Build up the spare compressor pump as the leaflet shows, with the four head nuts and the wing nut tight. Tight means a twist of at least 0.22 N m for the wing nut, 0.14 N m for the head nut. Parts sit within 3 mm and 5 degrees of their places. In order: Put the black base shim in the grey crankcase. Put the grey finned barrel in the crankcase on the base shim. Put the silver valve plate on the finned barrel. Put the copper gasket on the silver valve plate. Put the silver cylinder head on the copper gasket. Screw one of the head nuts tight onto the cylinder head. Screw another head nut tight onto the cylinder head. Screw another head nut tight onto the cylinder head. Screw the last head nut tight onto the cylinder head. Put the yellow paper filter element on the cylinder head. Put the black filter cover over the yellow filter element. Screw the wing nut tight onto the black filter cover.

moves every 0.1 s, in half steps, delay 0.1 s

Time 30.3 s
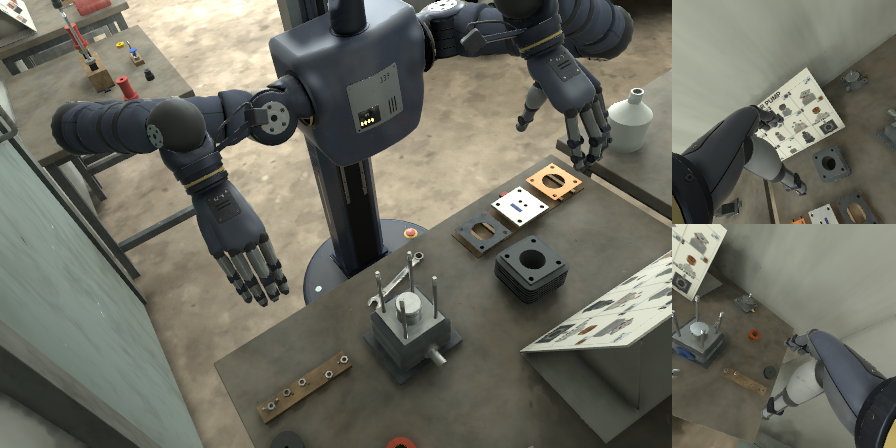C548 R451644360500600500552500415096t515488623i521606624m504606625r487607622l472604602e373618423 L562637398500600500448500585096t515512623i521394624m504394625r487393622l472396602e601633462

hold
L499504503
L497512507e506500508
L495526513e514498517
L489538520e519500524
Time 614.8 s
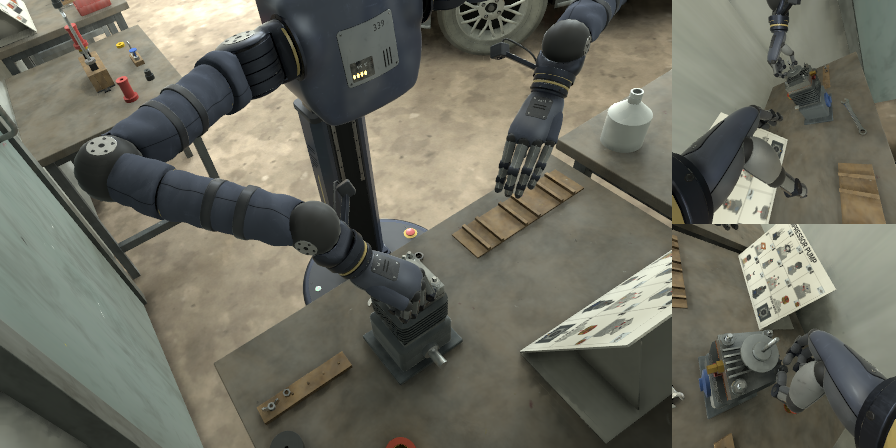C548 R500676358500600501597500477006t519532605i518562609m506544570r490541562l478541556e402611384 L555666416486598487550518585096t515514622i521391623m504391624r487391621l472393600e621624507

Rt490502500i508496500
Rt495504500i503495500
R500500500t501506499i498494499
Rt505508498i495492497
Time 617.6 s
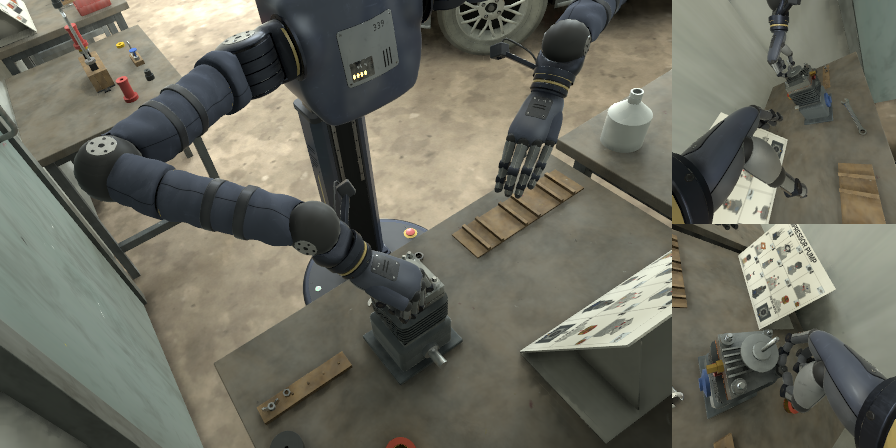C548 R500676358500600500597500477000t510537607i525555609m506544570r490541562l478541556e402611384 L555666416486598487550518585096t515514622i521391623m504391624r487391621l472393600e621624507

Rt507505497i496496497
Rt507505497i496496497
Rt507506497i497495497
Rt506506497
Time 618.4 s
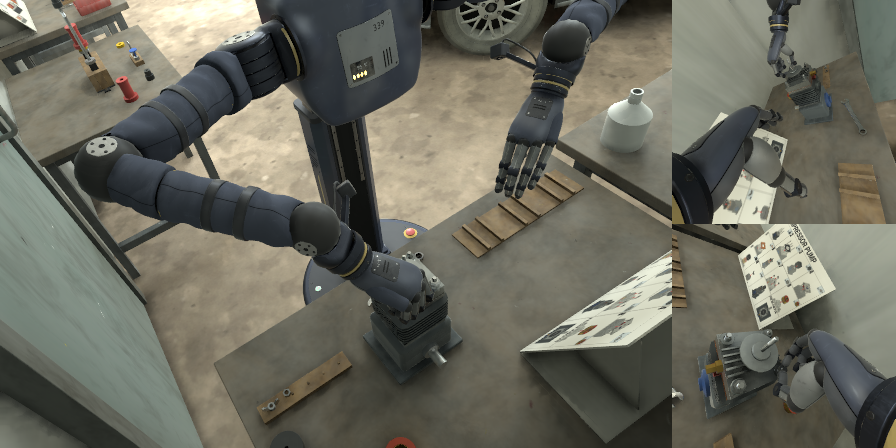C548 R500676357500600501597500477002t519534606i519558609m506544570r490541562l478541556e402611384 L555666416486598487550518585096t515514622i521391623m504391624r487391621l472393600e621624507

Rt497499500i503503500
Rt492500500i507500500
Rt489502500i510497500
Rt491503500i507495500
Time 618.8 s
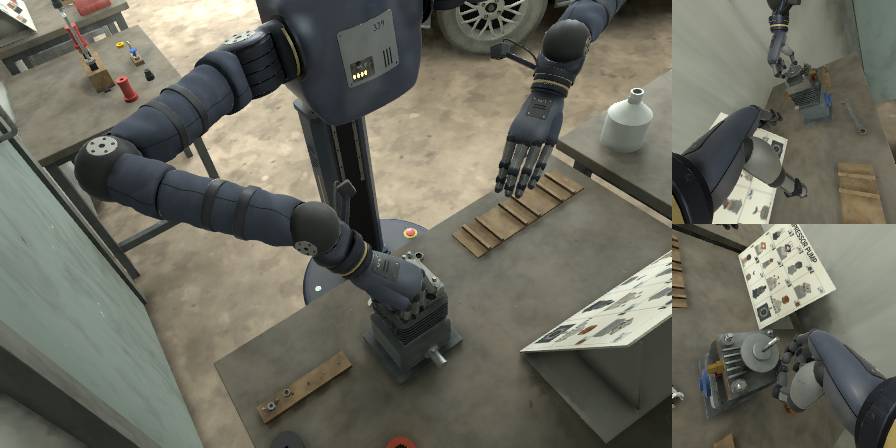C548 R500676358500600501597500477006t516532606i522562608m506544570r490541562l478541556e402611384 L555666416486598487550518585096t515514622i521391623m504391624r487391621l472393600e621624507

Rt496504500i502495500
Rt502506499i497493498
Rt505507499i495492498
Rt506505499i496494498
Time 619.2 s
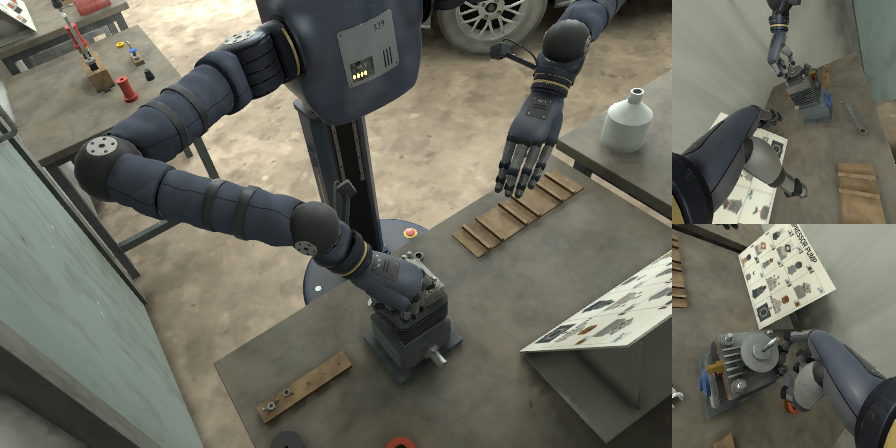C548 R500676358500600500597500477000t509536606i527556608m506544570r490541562l478541556e402611384 L555666416486598487550518585096t515514622i521391623m504391624r487391621l472393600e621624507

hold
Rt506504498i497496497
Rt506504497i496496497
Rt507505497i496496497
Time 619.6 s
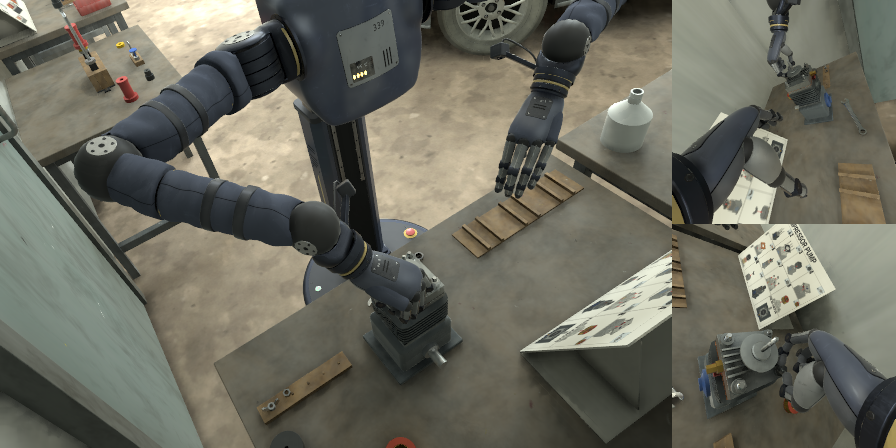C548 R500676358500600500597500477000t511536607i526555609m506544570r490541562l478541556e402611384 L555666416486598487550518585096t515514622i521391623m504391624r487391621l472393600e621624507

Rt507505497i496495497
Rt507506497i497495497
Ri497495497
Rt505506497
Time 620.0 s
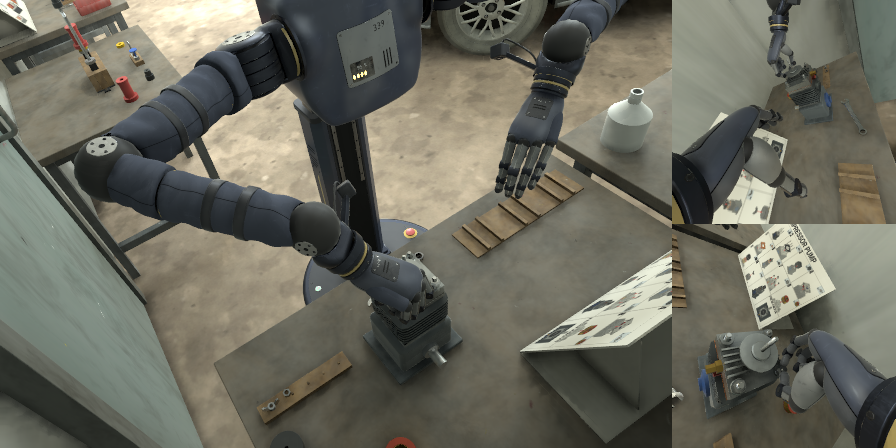C548 R500676357500600500597500477001t516534607i521557609m506544570r490541562l478541556e402611384 L555666416486598487550518585096t515514622i521391623m504391624r487391621l472393600e621624507

Rt503500499i499501499
Rt503499500i499504500
Rt502497500i499505499
R500500500t498498500i501504500
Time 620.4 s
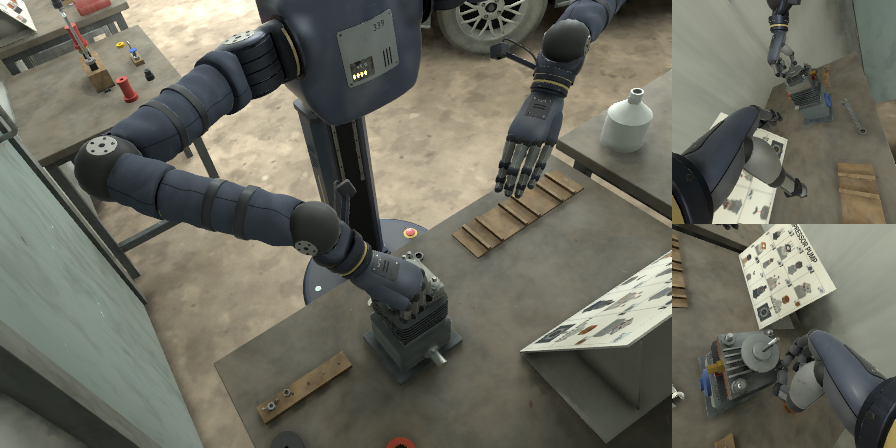C548 R500676358500600501597500477002t520534606i518558609m507545570r490541562l478541556e402611384 L555666416486598487550518585096t515514622i521391623m504391624r487391621l472393600e621624507

Rt493499500i505501500
Rt489501500i509498500
Rt490502500i509496500
Rt495503500i505495499
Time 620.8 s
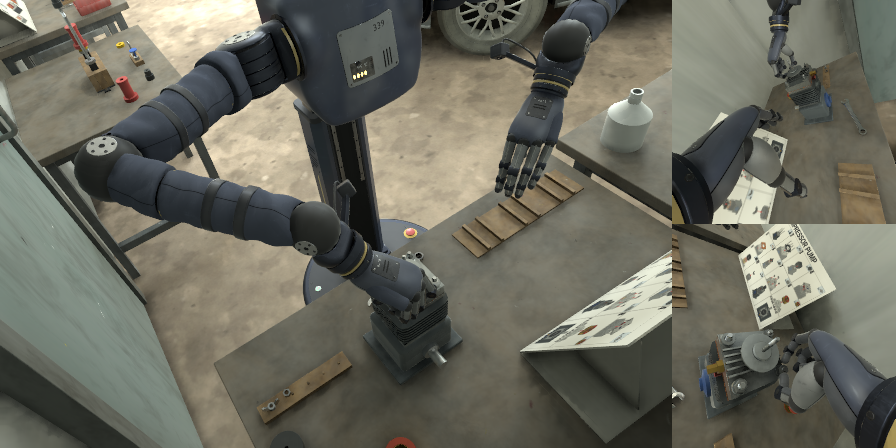C548 R500676358500600500597500477005t513532605i523561609m506545570r490541562l478541556e402611384 L555666416486598487550518585096t515514622i521391623m504391624r487391621l472393600e621624507

Rt500505500i499494499
Rt504507499i496492498
Rt505507498i495493498
R500500500t506505499
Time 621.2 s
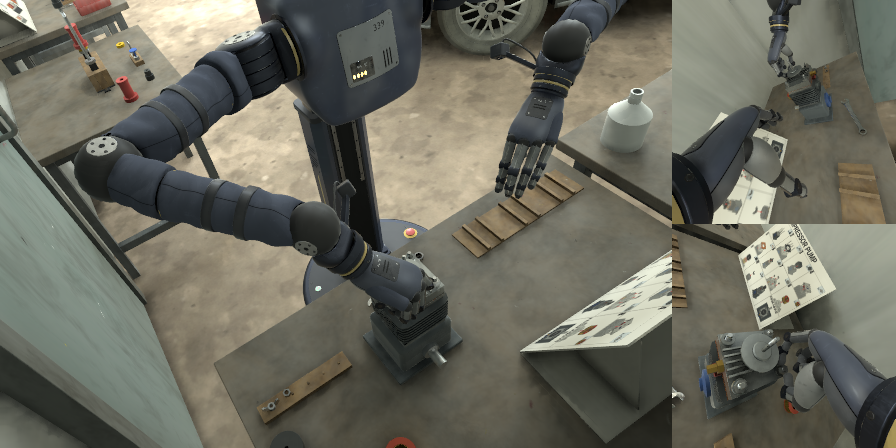C548 R500676358500600500597500477000t509536606i527555608m506545570r490541562l478541556e402612384 L555666416486598487550518585096t515514622i521391623m504391624r487391621l472393600e621624507

Rt506505498i496496497
Rt507505498
Rt507505497i497496497
Rt507505497i497495497
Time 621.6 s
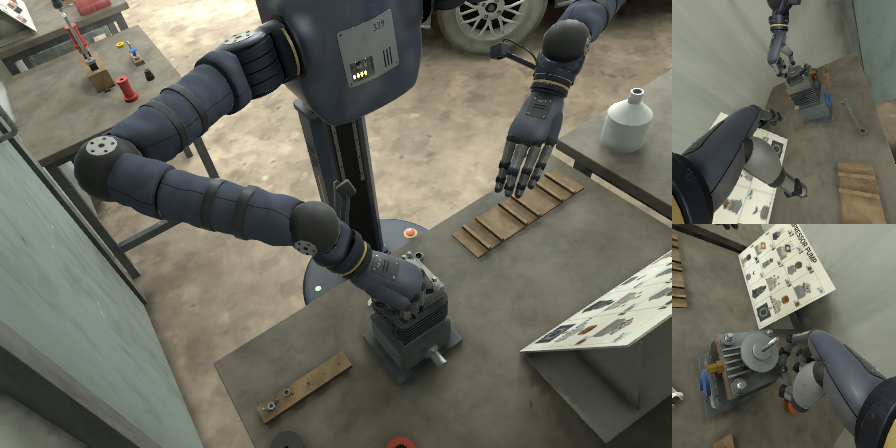C548 R500676358500600500597500477000t511536607i524556609m506545570r490541562l478541556e402611384 L555666416486598487550518585096t515514622i521391623m504391624r487391621l472393600e621624507

Ri496495497
Rt506506497
Rt505506496
hold
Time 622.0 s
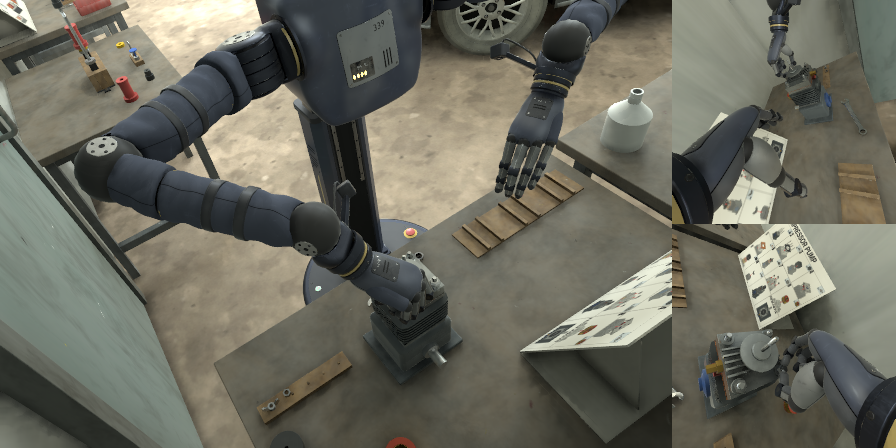C548 R500676358500600501597500477001t517534607i520557609m506545570r490541562l478541556e402611384 L555666416486598487550518585096t515514622i521391623m504391624r487391621l472393600e621624507

Rt503499499i499502499
Rt502498500i498505500
Rt500498500i499504500
Rt496499500i504502500
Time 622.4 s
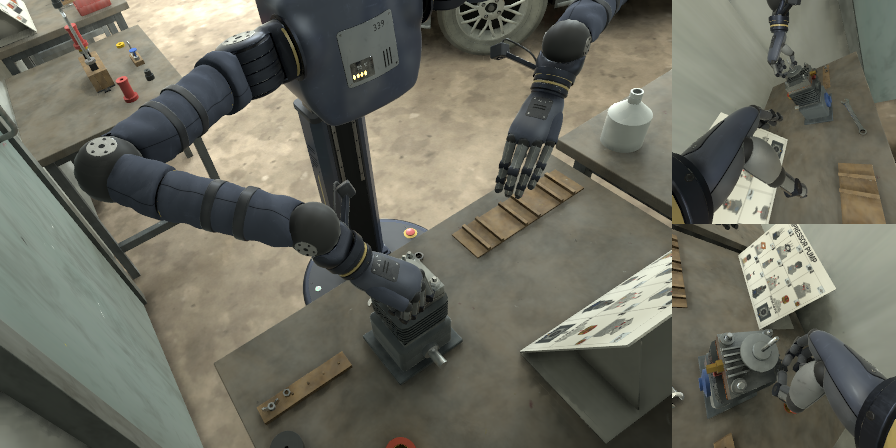C548 R500676358500600501597500477003t520533606i518560609m506545570r490541562l478541556e402612384 L555666416486598487550518585096t515514622i521391623m504391624r487391621l472393600e621624507

Rt491500500i508499500
Rt489502500i510497500
Rt492503500i506496500
Rt497504500i501495499
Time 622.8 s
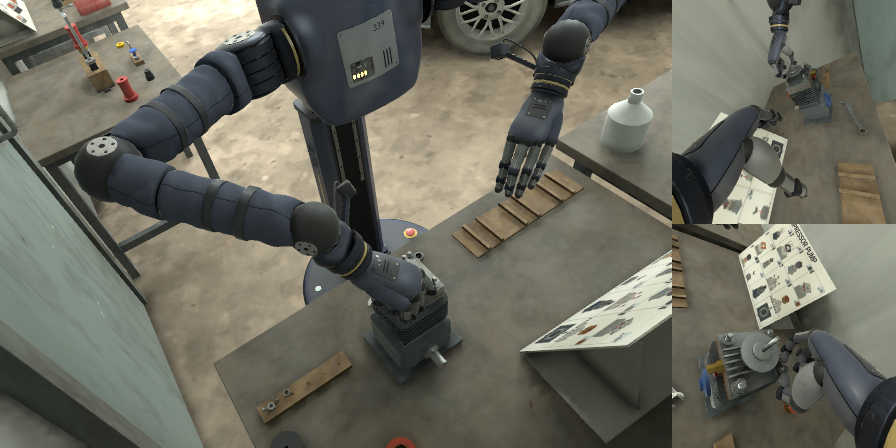C548 R500676358500600501597500477004t511533606i526560609m506545570r490541562l478541556e402612384 L555666416486598487550518585096t515514622i521391623m504391624r487391621l472393600e621624507

Rt503506499i497493498
Rt505507498i495492497
Rt505505499
Rt506505498
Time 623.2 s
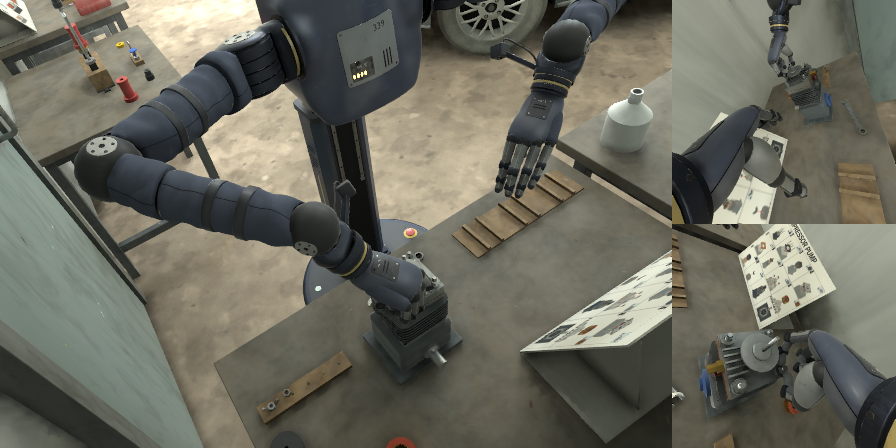C548 R500676358500600500597500477000t509537606i526555608m506545570r490541562l478541556e402612384 L555666416486598487550518585096t515514622i521391623m504391624r487391621l472393600e621624507

Ri497496497
Rt506504497i496496497
Rt507505497i496496497
Rt507505497i496495497
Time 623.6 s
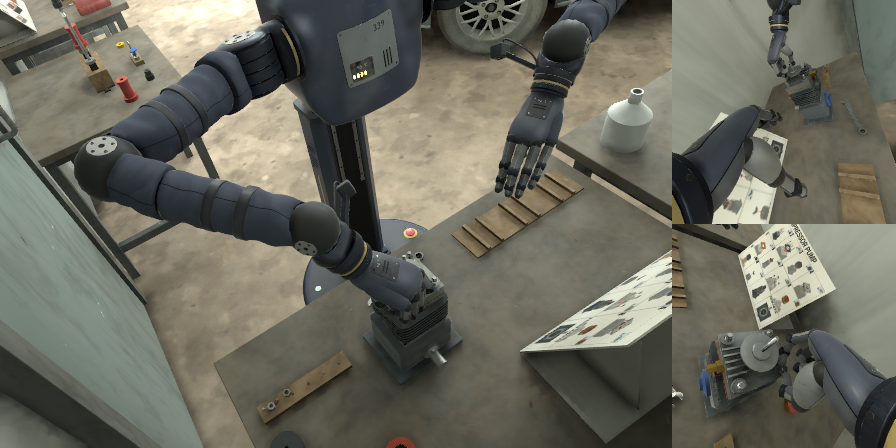C548 R500676358500600500597500477000t511536607i524556609m506545570r490541562l478541556e402611384 L555666416486598487550518585096t515514622i521391623m504391624r487391621l472393600e621624507

Rt507506497i497495497
hold
Rt505506497
Rt503499499i499501499
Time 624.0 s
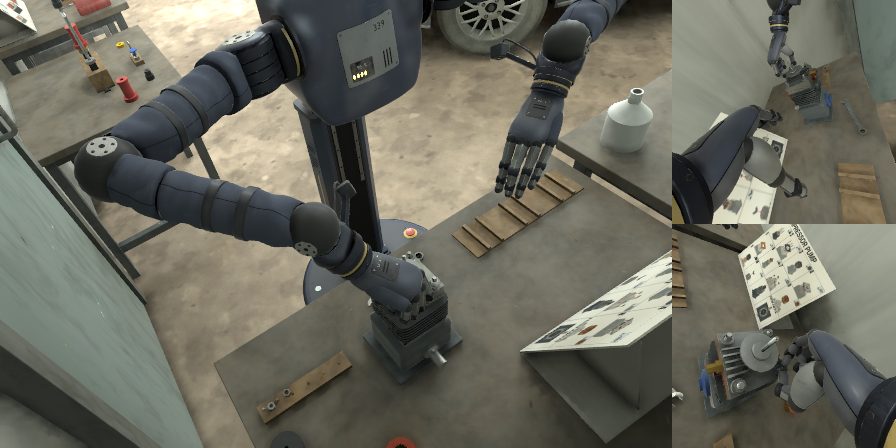C548 R500676357500600501597500477001t517535606i519557609m506545570r490541562l478541556e402611384 L555666416486598487550518585096t515514622i521391623m504391624r487391621l472393600e621624507

Rt503498499i499504499
Ri499505500
Rt498499500i502503500
Rt492500500i506500500
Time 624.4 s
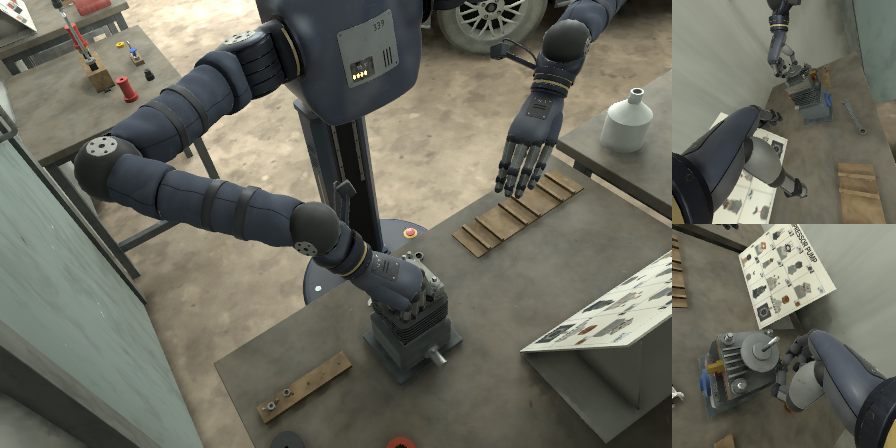C548 R500676358500600501597500477005t521533605i518561608m506545570r490541562l478541556e402612384 L555666416486598487550518585096t515514622i521391623m504391624r487391621l472393600e621624507

Rt488501500i509497500
Rt490502500i508496500
R500500500t495503500i503495500
Rt501506500i498494499
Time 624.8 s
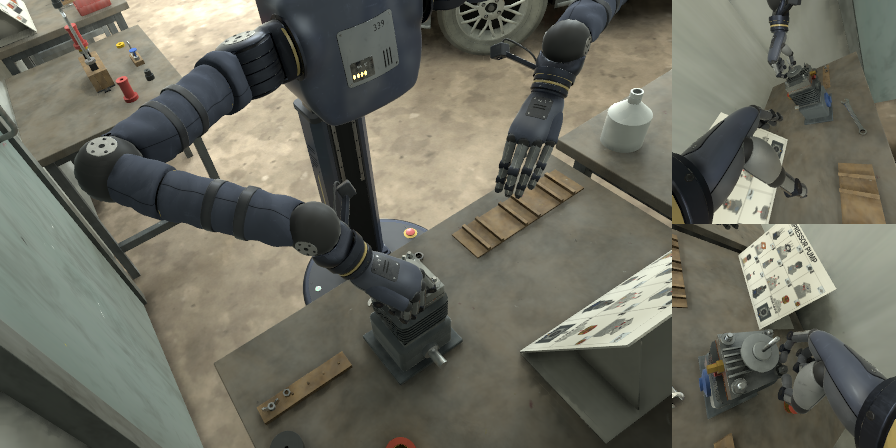C548 R500676358500600501597500477003t509533605i527559609m506545570r490541562l478541556e402612384 L555666416486598487550518585096t515514622i521391623m504391624r487391621l472393600e621624507

Rt505508499i496492498
Rt506506499i496494498
hold
Rt506504498
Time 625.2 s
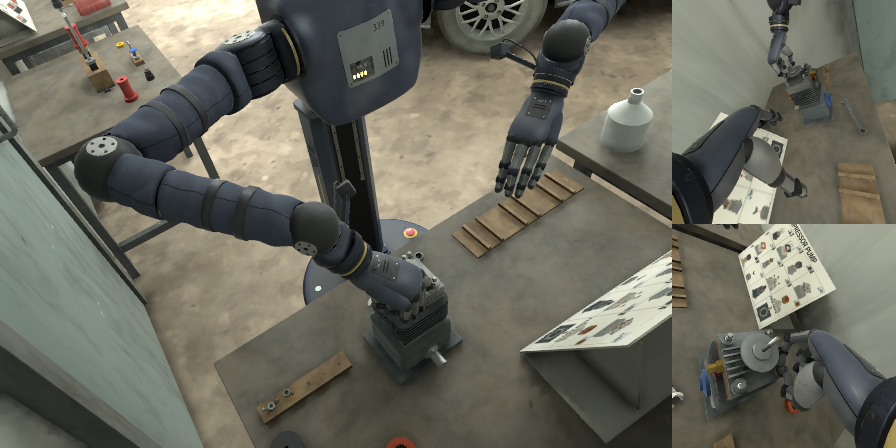C548 R500676358500600500597500477000t509537606i527555609m506545570r490541562l478541556e402612384 L555666416486598487550518585096t515514622i521391623m504391624r487391621l472393600e621624507

Rt506504497i496496497
Rt507504497
Rt507505497i496496497
Rt507505497i496495497
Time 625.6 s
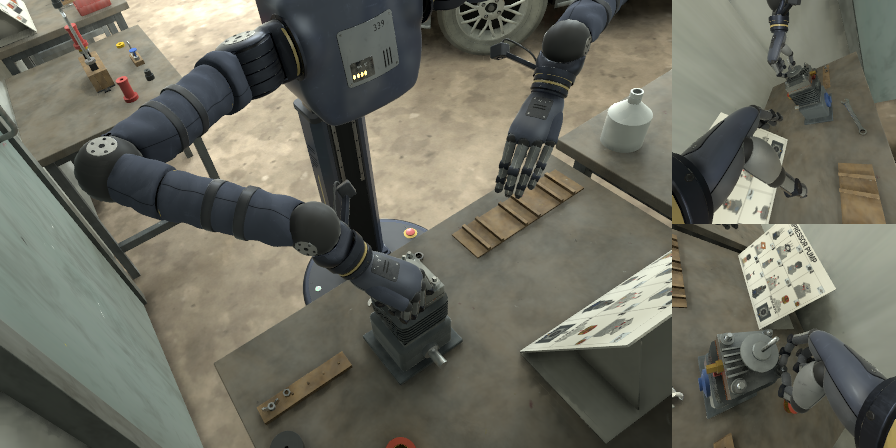C548 R500676358500600500597500477000t512535607i523556609m506545570r490541562l478541556e402611384 L555666416486598487550518585096t515514622i521391623m504391624r487391621l472393600e621624507

Rt506506497
Rt505506497
Rt502500500i499501500
Rt502499500i499503500
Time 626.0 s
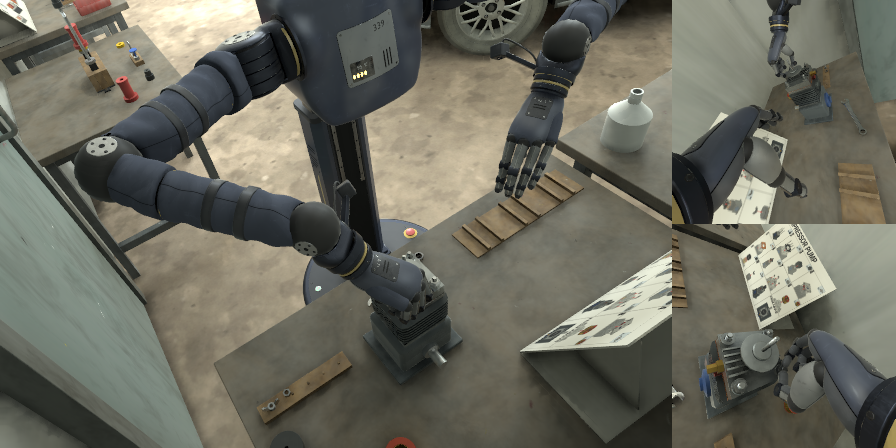C548 R500676358500600501597500477001t518535606i519557609m507545571r490541563l478541556e402611384 L555666416486598487550518585096t515514622i521391623m504391624r487391621l472393600e621624507

Rt502497500i499506499
Rt500497500i501505500
Rt495499500i505502500
Rt490501500i509498500
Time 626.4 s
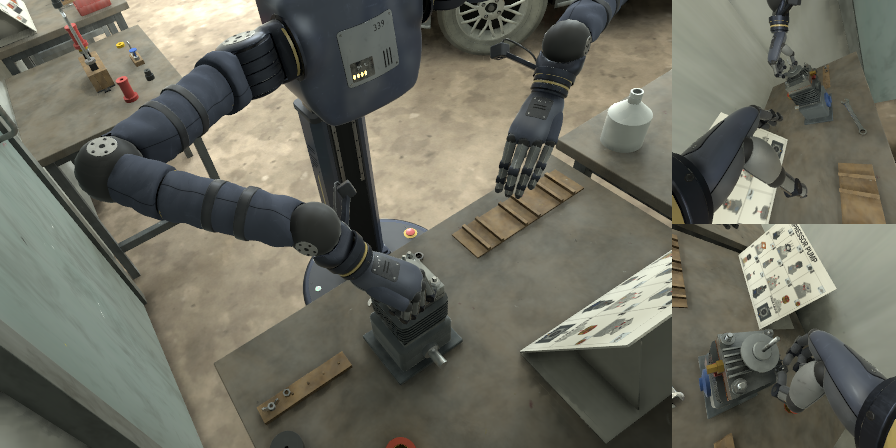C548 R500677358500600501597500477006t520532606i518562608m506545570r490541562l478541556e402612384 L555666416486598487550518585096t515514622i521391623m504391624r487391621l472393600e621624507

R500500500t489502500i509496500
Rt493503500i505495500
Rt499505500i500494499
Rt504507499i496493498
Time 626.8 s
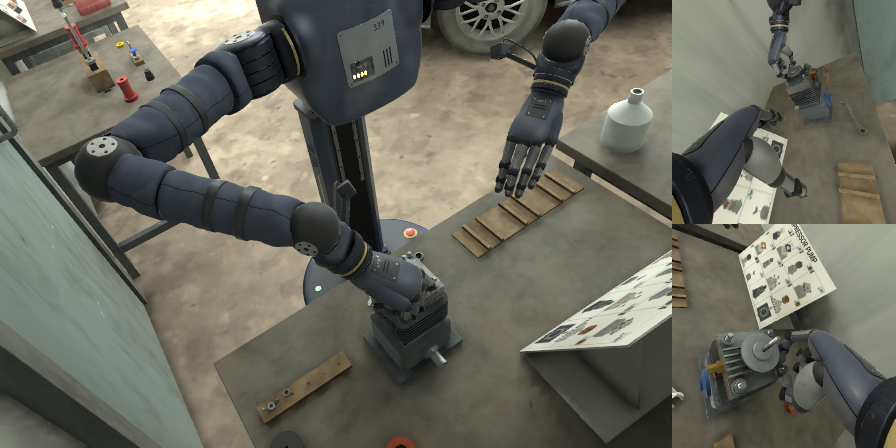C548 R500677358500600500597500477002t508534606i529558609m506545570r490541562l478541556e402612384 L555666416486598487550518585096t515514622i521391623m504391624r487391621l472393600e621624507

Rt505507498i495493497
Rt505505499
Rt506504498
Ri497496497
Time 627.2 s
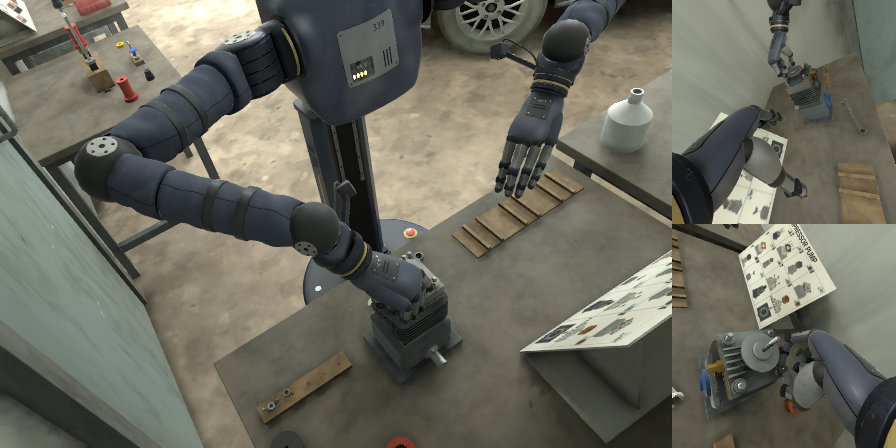C548 R500677358500600500597500477000t510537606i526555609m506545570r490541562l478541556e402612384 L555666416486598487550518585096t515514622i521391623m504391624r487391621l472393600e621624507

Rt506504497i496496497
Rt506504497
Rt507505497i496495497
hold
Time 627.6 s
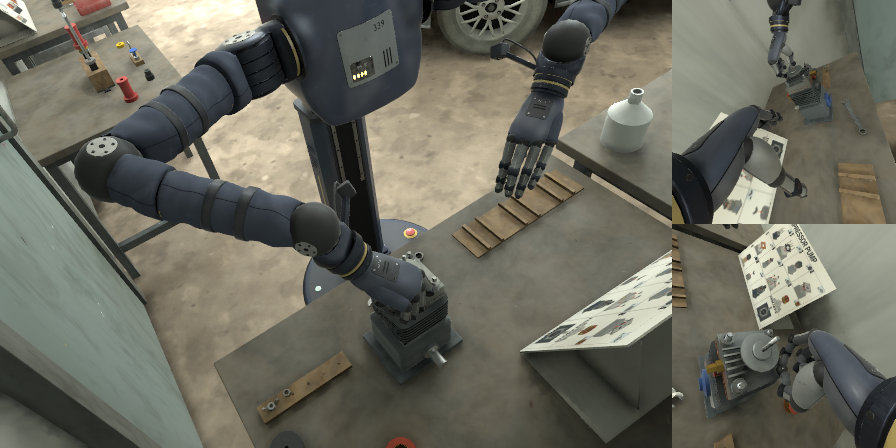C548 R500677358500600500597500477000t514535606i523556609m506545570r490541562l478541556e402612384 L555666416486598487550518585096t515514622i521391623m504391624r487391621l472393600e621624507

Rt506506497i498495497
hold
Rt503499500i499502500
Rt502498499i499505500
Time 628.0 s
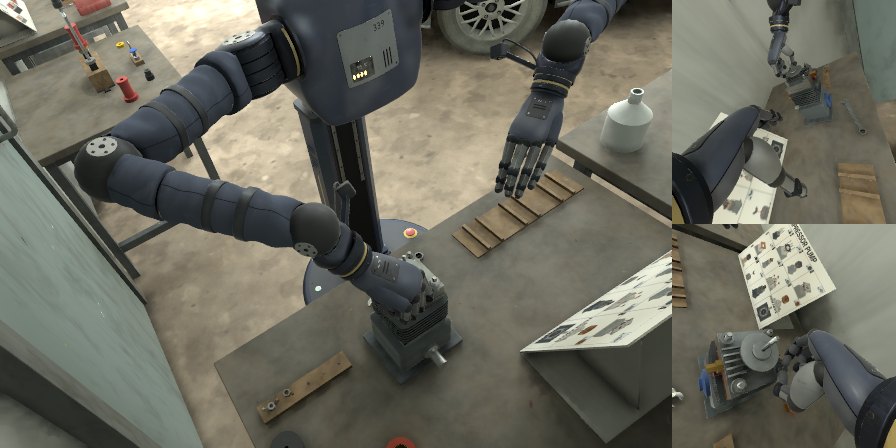C548 R500677357500600501597500477001t519534606i519557609m506545570r490541562l478541556e402612384 L555666416486598487550518585096t515514622i521391623m504391624r487391621l472393600e621624507

Rt501498499
Rt496499500i502502500
Rt491500500i507499500
Rt489502500i510497499
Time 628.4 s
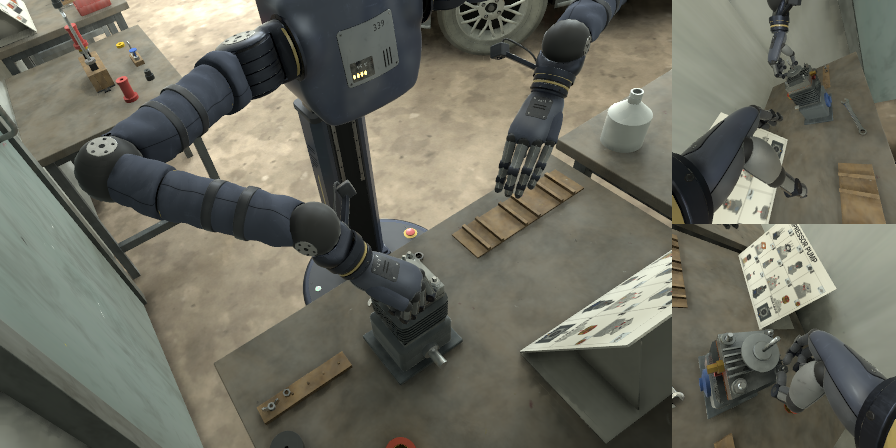C548 R500677358500600501597500477006t519532606i519562609m506545570r490541562l478541556e402612384 L555666416486598487550518585096t515514622i521391623m504391624r487391621l472393600e621624507

Rt491503500i507496500
Rt497504500i502495499
Rt502506499i497493498
Rt505507498i495492497
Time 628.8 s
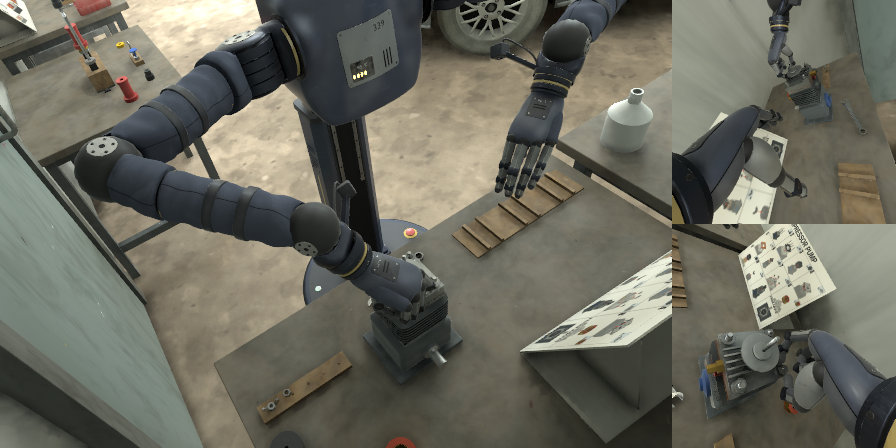C548 R500677358500600500597500477001t508535606i528558608m506545570r490541562l478541556e402612384 L555666416486598487550518585096t515514622i521391623m504391624r487391621l472393600e621624507

Rt505505499i496494498
Rt506505499i497495498
Rt506504498
Rt506504497i496496497
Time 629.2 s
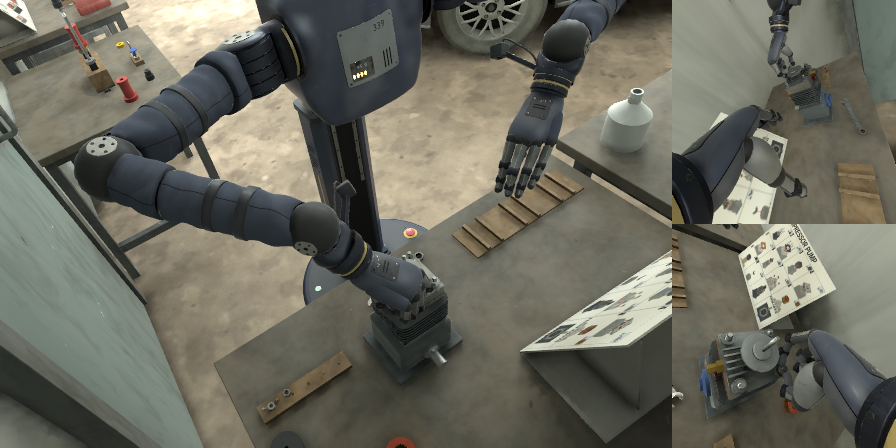C548 R500676358500600500597500477000t510537607i526555609m506545570r490541562l478541556e402612384 L555666416486598487550518585096t515514622i521391623m504391624r487391621l472393600e621624507

Rt507504497
Rt507505497i495496497
Rt507506497
Rt506506497
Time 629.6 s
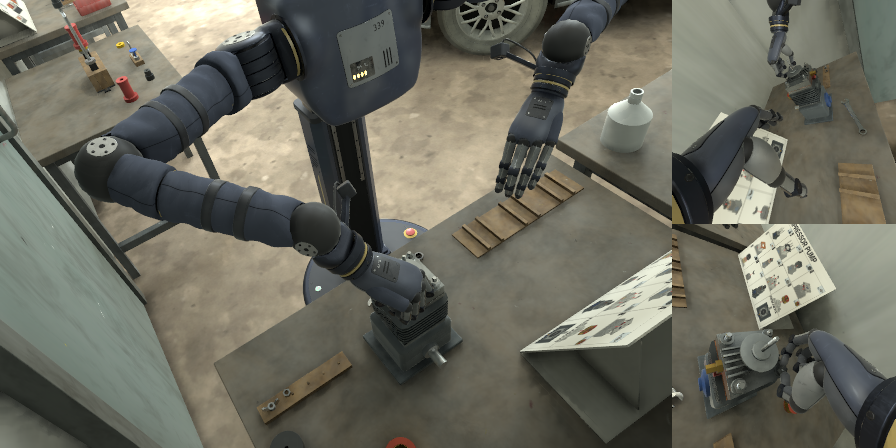C548 R500677357500600500597500477001t514535607i522557609m506545570r490541562l478541556e402612384 L555666416486598487550518585096t515514622i521391623m504391624r487391621l472393600e621624507

Rt505506497
Rt503500500i499501500
Rt502499500i498504500
Rt502498499i499505499
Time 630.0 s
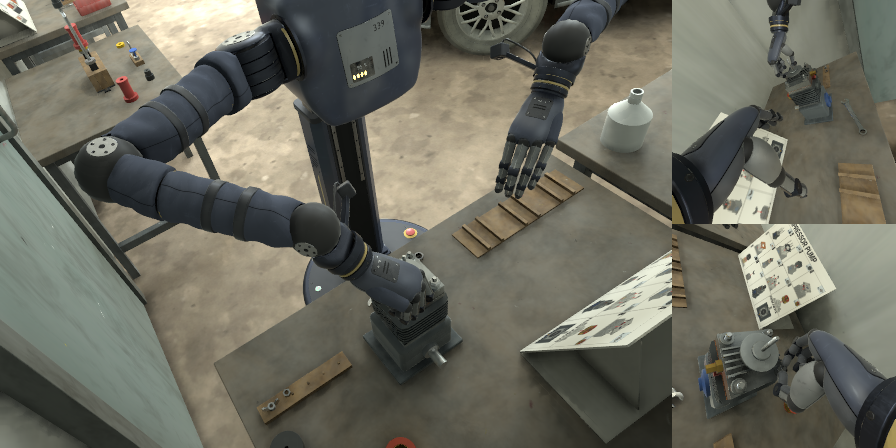C548 R500677357500600501597500477002t519534606i519558609m506545570r490541562l478541556e402612384 L555666416486598487550518585096t515514622i521391623m504391624r487391621l472393600e621624507

Rt499498499i501503499
Rt494499500i506501500
Rt489501500i509498500
Rt489502500i508496500
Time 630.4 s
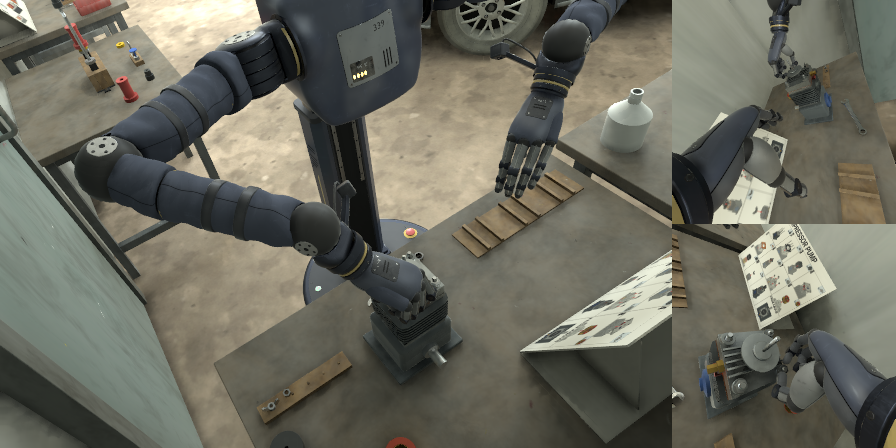C548 R500677358500600501597500477006t518532606i520562608m506545570r490541562l478541556e402612384 L555666416486598487550518585096t515514622i521391623m504391624r487391621l472393600e621624507

Rt494503500i504495500
R500500500t500505499i499494499
Rt504508499i496492498
Rt506507499i496493498
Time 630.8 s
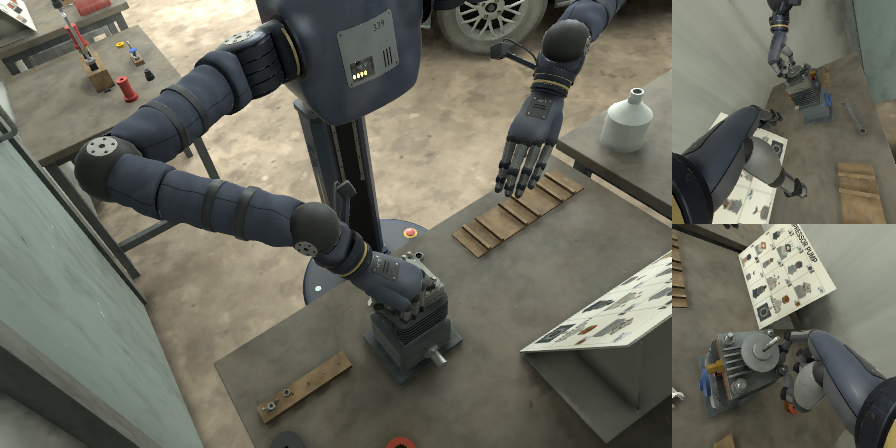C548 R500677358500600500597500477000t508535606i528557608m506545570r490541562l478541556e402612384 L555666416486598487550518585096t515514622i521391623m504391624r487391621l472393600e621624507

Rt506505499
Ri496496497
Rt506504498
Rt507504497i496496497
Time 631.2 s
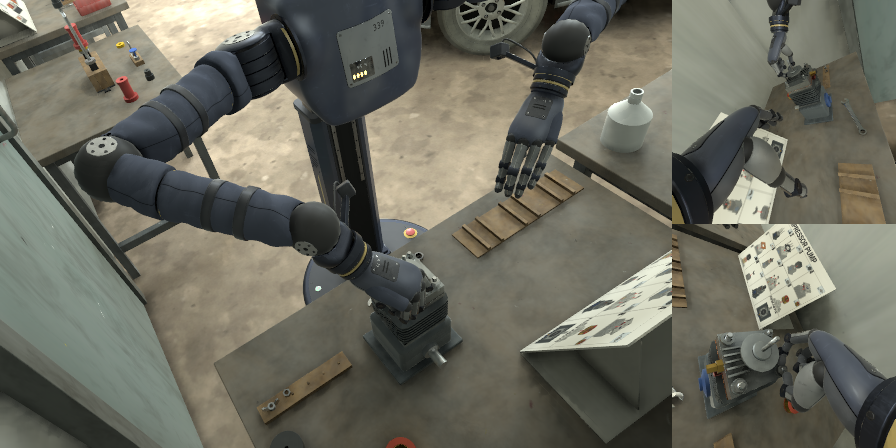C548 R500676358500600500597500477000t510537607i526555609m506545570r490541562l478541556e402612384 L555666416486598487550518585096t515514622i521391623m504391624r487391621l472393600e621624507

Rt507505497i496495497
Rt507505497
Rt506506497i497495497
Rt506506497
